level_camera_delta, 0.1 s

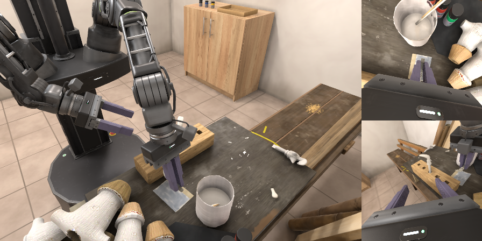R -166 419 537, 86 49 13, 15 0 -99, 80. L -17 486 358, 18 97 -18, -73 1 -68, 9. Camera 1249, -1 61 79, 100 1 0

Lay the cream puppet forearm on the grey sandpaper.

R500500500500500500500 L499508498499500500491
